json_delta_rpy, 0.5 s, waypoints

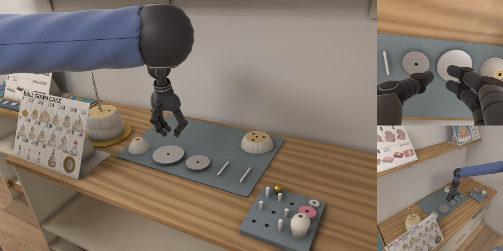R 711 -442 168, 14 6 -99, -4 100 5, 22, tips 0 -23 177, 15 21 178, -15 22 178. Base. Camera -150 -1113 788, 72 49 -49, 52 -85 -10

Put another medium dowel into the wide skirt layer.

{"arm": {"position": {"x": -19.1, "y": -195.3, "z": -25.8}, "rotation": {"roll": 0.5, "pitch": -0.6, "yaw": -17.0}, "thumb": {"thumb_x": 0.0, "thumb_y": -0.5, "thumb_z": 0.1}, "index": {"index_x": 0.0, "index_y": 0.1, "index_z": 0.0}, "middle": {"middle_x": 0.0, "middle_y": 0.0, "middle_z": 0.1}}}
